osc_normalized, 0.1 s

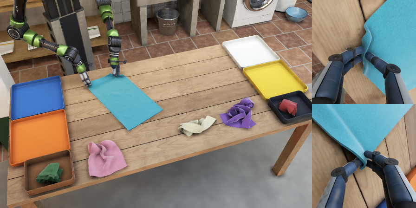R 278 -94 36, 59 0 -81, 70 -50 51, 0, tips 0 -6 147, 12 8 148, -12 7 148. L 302 108 23, 1 0 -100, 71 -71 0, 3, tips 0 10 146, 12 -9 147, -12 -11 147. Base. Camera 1670 -605 1393, -53 41 -74, 62 79 0

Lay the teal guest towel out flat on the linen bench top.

[0.002, 0.000, -0.001, 0.000, 0.000, 0.000, 1.00, 0.000, 0.000, 0.000, 0.000, 0.000, 0.000, 0.000, 0.000, 0.000, 0.000, 0.000, 0.000, 0.000, 0.000, 0.000, 1.00, 0.000, 0.000, 0.000, 0.000, 0.000, 0.000, 0.000, 0.000, 0.000, 0.000, 0.000, 0.000]
